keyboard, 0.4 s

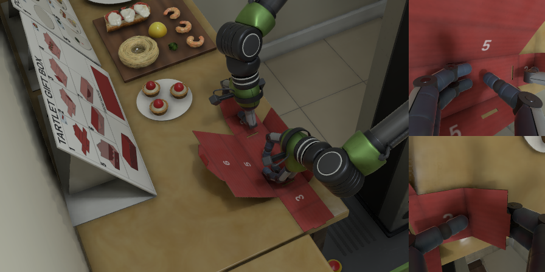R 15 1000 871, -16 93 33, -41 -37 84, 23, tips 0 -19 127, 12 21 130, -12 20 130. L 82 989 702, -42 84 36, -26 -48 84, 15, tips 0 17 145, 12 -16 147, -12 -13 145. Base. Camera 1014, -5 78 62, 100 7 0

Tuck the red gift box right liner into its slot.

R> d1 f1 s3 x1 thumb 0 -1 1 L> z24 middle 0 -1 -1
